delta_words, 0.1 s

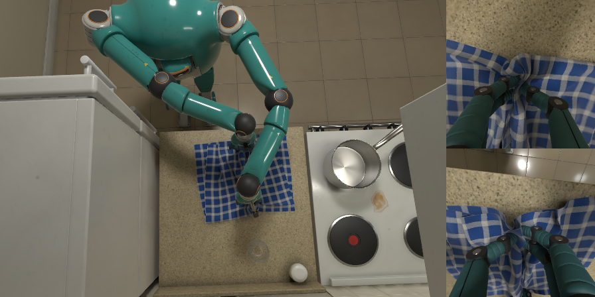R 68 1117 222, 2 99 -12, 98 0 19, 0, tips 0 -12 144, 12 5 144, -12 3 146. L 90 1121 11, 8 98 -19, -96 3 -26, 0, tips 0 6 145, 12 -8 147, -12 -13 145. Camera 1152, -1 98 19, 100 1 0

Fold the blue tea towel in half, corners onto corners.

R left 2 up 45 away 7 tipnear 2 ccw 1 tipleft 2t500523487i500485492m500480489 L right 7 up 43 away 6 ccw 2 tipleft 2t500478487i500521490m500512495
